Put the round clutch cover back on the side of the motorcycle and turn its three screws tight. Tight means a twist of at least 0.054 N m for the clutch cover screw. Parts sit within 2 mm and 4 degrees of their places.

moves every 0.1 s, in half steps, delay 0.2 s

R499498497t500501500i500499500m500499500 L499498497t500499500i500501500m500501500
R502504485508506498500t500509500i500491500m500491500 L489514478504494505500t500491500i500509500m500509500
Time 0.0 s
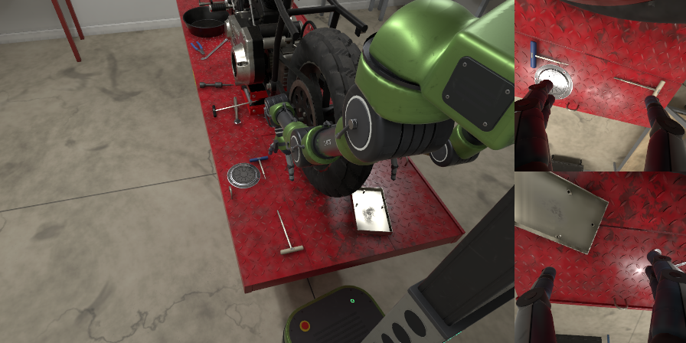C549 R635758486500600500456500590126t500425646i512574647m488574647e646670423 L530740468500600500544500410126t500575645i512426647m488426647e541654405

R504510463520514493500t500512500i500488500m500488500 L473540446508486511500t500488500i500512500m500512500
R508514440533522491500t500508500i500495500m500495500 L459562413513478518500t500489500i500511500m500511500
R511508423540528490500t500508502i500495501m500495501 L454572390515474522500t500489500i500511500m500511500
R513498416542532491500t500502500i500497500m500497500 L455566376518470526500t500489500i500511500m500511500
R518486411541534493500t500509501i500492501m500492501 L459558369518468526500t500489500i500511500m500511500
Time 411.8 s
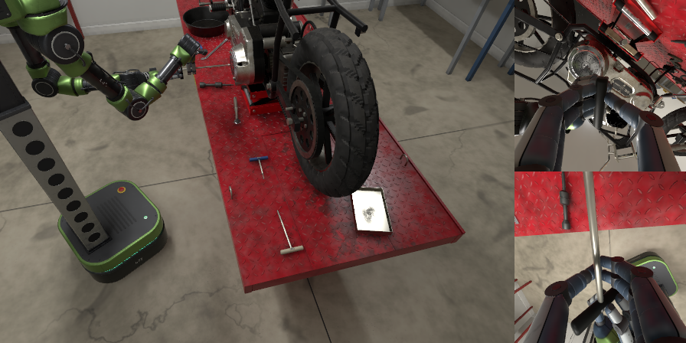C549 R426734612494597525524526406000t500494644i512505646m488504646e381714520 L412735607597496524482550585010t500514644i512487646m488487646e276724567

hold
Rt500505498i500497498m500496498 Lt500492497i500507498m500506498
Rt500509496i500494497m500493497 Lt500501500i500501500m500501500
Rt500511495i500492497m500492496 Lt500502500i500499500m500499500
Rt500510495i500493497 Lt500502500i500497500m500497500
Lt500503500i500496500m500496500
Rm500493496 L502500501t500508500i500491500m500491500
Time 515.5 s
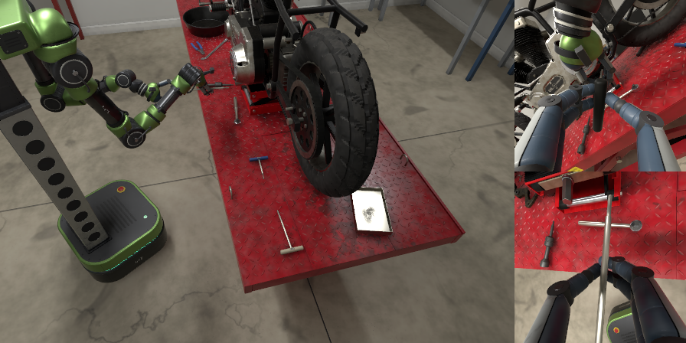C549 R448747594534587536535524409000t500496644i512506646m488507646e375741508 L414739581597506525512575435010t500514644i512486646m488487646e275745568

R522436478 L520422477
R518458487 L518452487t500482492i500517492m500518492
R512478495 L512476495497500501500
hold
hold
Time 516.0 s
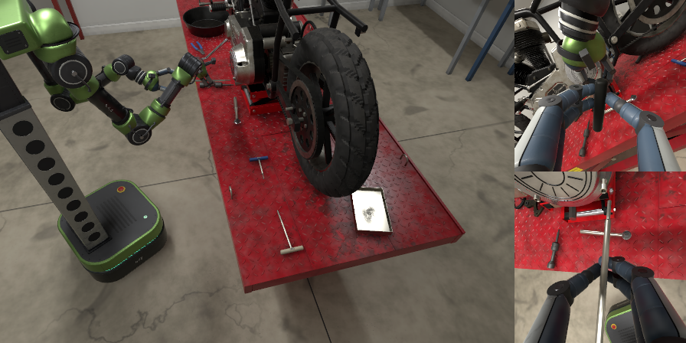C549 R452733589535587535535523409000t500496644i512506646m488507646e381738510 L418723576596512526510571430011t500514644i512486646m488487646e286744569

hold
L498498499
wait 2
R496498503 L499498502
R497496505 L500498504500498500500
R496496507
L501498503
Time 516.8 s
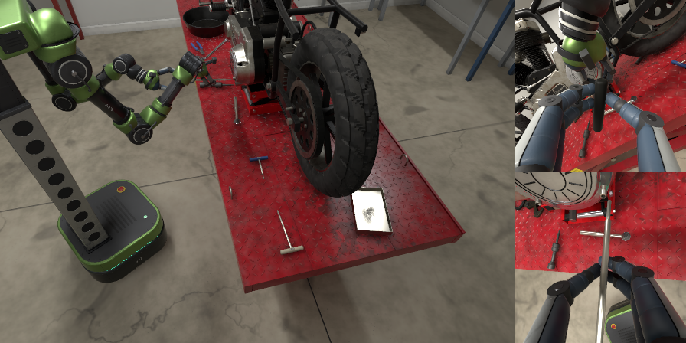C549 R452733589535587535535523409000t500496644i512506646m488507646e383738511 L419722576596512526510570430011t500514644i512486646m488487646e288744569

R495498504 L501498503500498500500
R495496504 L501498503500496500500
hold
hold
R497498501
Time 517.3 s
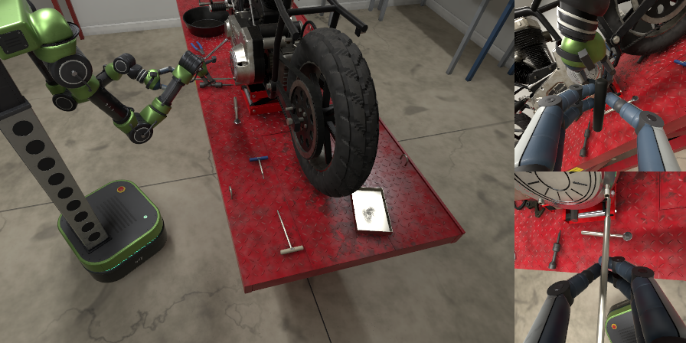C549 R452732590535587535535523409000t500496644i512506646m488507646e383738511 L419722577595512528511570430011t500514644i512486645m488487646e288744569

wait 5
R500500500 L498500499
hold
R498500499 L499502502498500499500
L499500502
L499500502
L500498500
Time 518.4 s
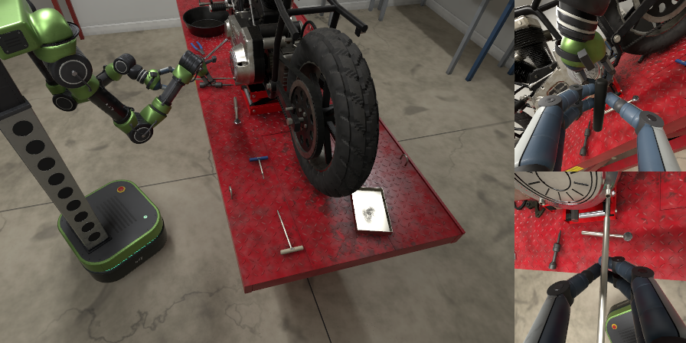C549 R452733591535587535535523409000t500496644i512506646m488507646e383738512 L419722577595512528512570430011t500514644i512486645m488487646e289744569

hold
L501498498
hold
hold
R497498501
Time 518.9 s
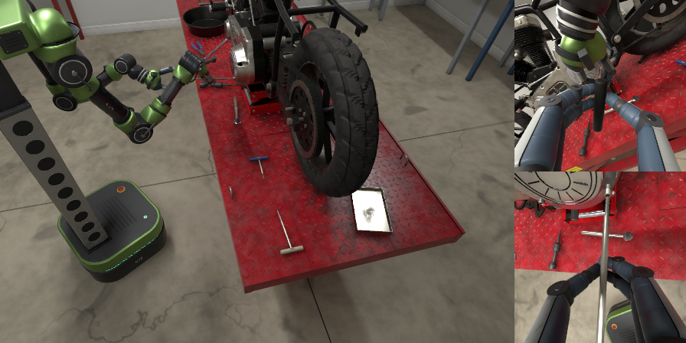C549 R452733591535587535535523409000t500496644i512506646m488507646e383738511 L420722577595512528512570429011t500514644i512486645m488487646e289744569

hold
hold
Lt500483493m500517493
hold
hold
R498498499
hold
L500498500
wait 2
L499498502
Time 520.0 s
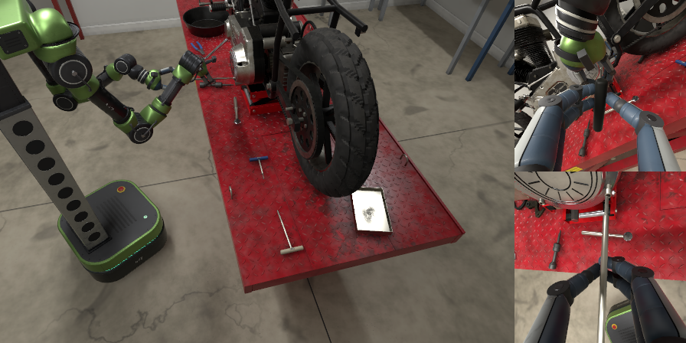C549 R452733591535587535535523409000t500496644i512506646m488507646e383738511 L420722577595512528512570429011t500515644i512487645m488487646e289744569

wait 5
Lt500483493i500516493m500516493
hold
hold
R497498496
hold
hold
R497498496
hold
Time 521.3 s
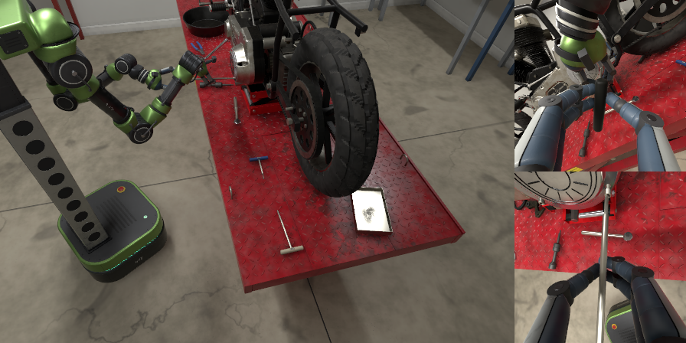C549 R452733590535587535535523409000t500496644i512506646m488507646e383738511 L420722577595512528512570429011t500515645i512487645m488487646e289744569

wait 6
R497496498
hold
R497496496
R499496497
R499496497
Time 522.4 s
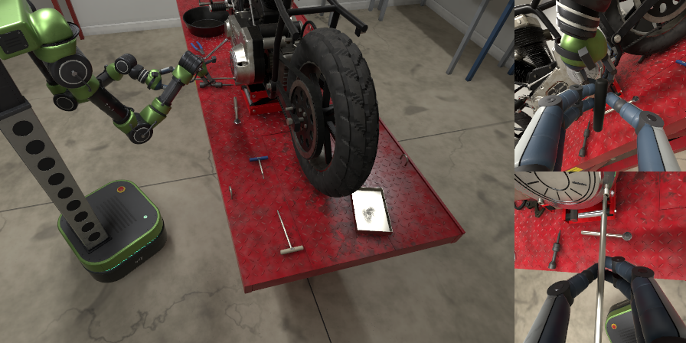C549 R452732590535587535535523409000t500496644i512506646m488507646e383738511 L420722577595512528512570429011t500515645i512487645m488487646e289744569

R499496497
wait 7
R498496499
R499496497
R497494496
hold
hold
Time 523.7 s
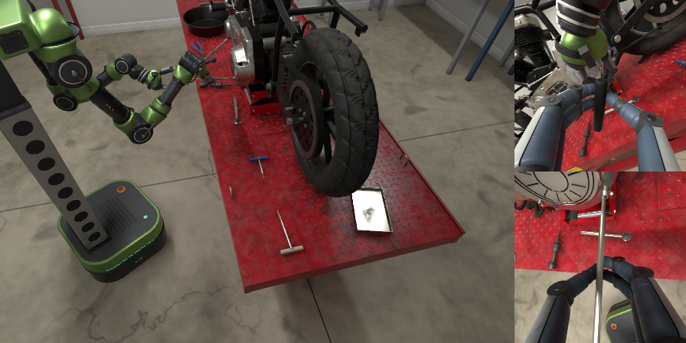C549 R452732589535587535535523409000t500496644i512506646m488507646e383738511 L420722577595512528512570429011t500515645i512487645m488487646e289744569

hold
R498498499
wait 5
R498500499
hold
R498502499
hold
hold
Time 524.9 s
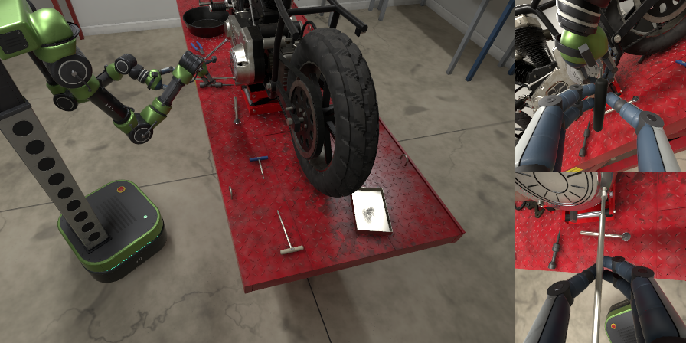C549 R452732589535587535535523409000t500496644i512506646m488507646e383738511 L420722577595512528512570429011t500515645i512487645m488487646e289744569

hold
hold
hold
hold
hold
hold
L498498499
L500498500
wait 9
R498496499
hold
R496496500
R496496500
hold
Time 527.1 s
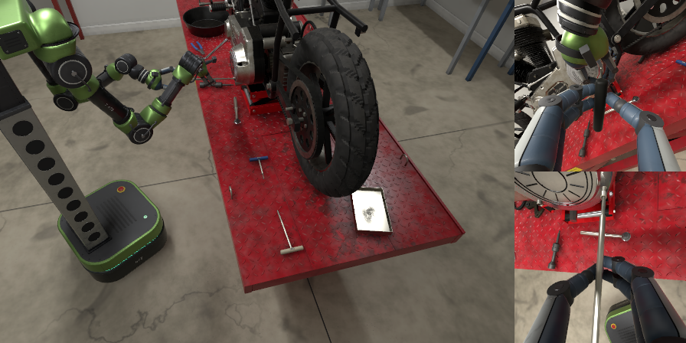C549 R452732589535587535535523409000t500496644i512506646m488507646e383738511 L420722577595512528512570429011t500515644i512487645m488487646e289744569

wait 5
Lm500515494
hold
hold
hold
R498496499
hold
hold
R498494499
hold
R497494501
R496494500
hold
hold
Rt500501500
hold
R498496499
hold
